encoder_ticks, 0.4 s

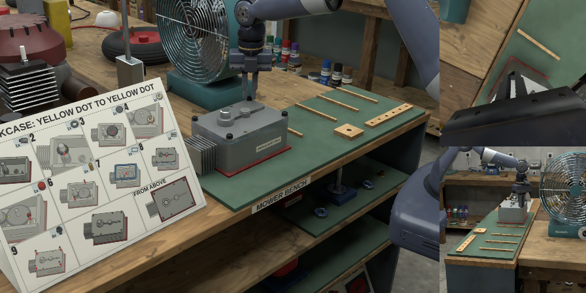R joints 3 50 57 0 73 53, 633 -28 127, 0 1 -100, -83 -56 0, 12. Torso joints 528. Base. Camera -48 1046 653, 52 -71 -48, -81 -59 0
2082,2620,2696,2052,2878,2649,12,528,0,0,2048

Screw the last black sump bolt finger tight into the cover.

2082,2620,2696,2052,2877,3070,8,528,0,0,2048
